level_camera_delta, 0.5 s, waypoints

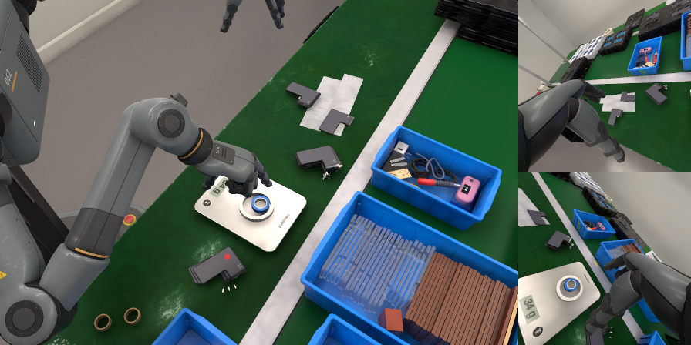R -41 641 452, 2 100 2, 100 -2 -6, 71, tips 17 -13 122, 29 106 124, 6 43 75, -13 40 67. L -15 499 781, 0 100 0, -98 0 -21, 96, tips 17 13 122, 29 -106 123, 6 -107 125, -18 -107 121. Camera 811, 0 80 60, 100 0 0

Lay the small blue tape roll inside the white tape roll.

done
